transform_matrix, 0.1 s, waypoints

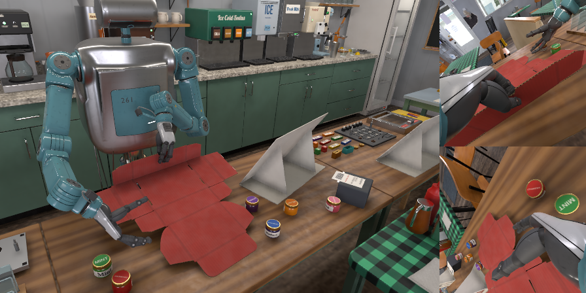R 601 -162 128, 8 99 -11, 39 -13 -91, 96, tips 15 -12 123, 21 106 124, 4 106 125. L 348 -1 164, 2 -25 -97, -100 -7 0, 0, tips 16 -39 124, 22 -51 126, 5 -51 124. Base. Camera 1282 -382 706, -74 51 -44, 55 83 4
right matrix: 0.917 0.390 0.082 0.601 -0.032 -0.134 0.990 -0.162 0.397 -0.911 -0.111 0.128; gripper: 0.096; thumb: 0.015 -0.012 0.123; index: 0.021 0.106 0.124; middle: 0.004 0.106 0.125
left matrix: 0.066 -0.998 0.018 0.348 -0.965 -0.069 -0.255 -0.001 0.256 -0.001 -0.967 0.164; gripper: 0.000; thumb: 0.016 -0.039 0.124; index: 0.022 -0.051 0.126; middle: 0.005 -0.051 0.124
base: 0.000 0.000 0.000

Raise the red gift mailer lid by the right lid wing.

right matrix: 0.940 0.342 -0.009 0.608 0.044 -0.094 0.995 -0.140 0.339 -0.935 -0.104 0.082
left matrix: 0.070 -0.997 0.016 0.348 -0.963 -0.072 -0.259 -0.001 0.260 0.002 -0.966 0.165; thumb: 0.019 -0.065 0.111; index: 0.019 -0.031 0.115; middle: 0.005 -0.042 0.120
